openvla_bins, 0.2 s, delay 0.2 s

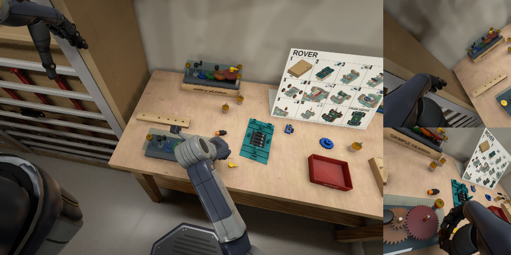R 73 106 663, 0 57 82, 73 -56 40, 11, tips 16 33 123, 24 60 124, 6 59 123, -10 41 57, -22 42 51. L -286 -162 418, 0 57 82, -21 80 -56, 96, tips 15 12 123, 21 -106 124, 4 -106 125, -13 -107 122, -28 -104 102. Base. Head 12 55. Camera 685, 0 -57 -82

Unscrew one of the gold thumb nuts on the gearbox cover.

128 128 128 128 94 79 0 128 129 128 128 127 128 127 127 128 128 128 128 128 128 128 128 128 128 128 128 128 255 128 128 128 128 128 128 128 128 128 128 128 128 128 128 128 128 128 128 128 128
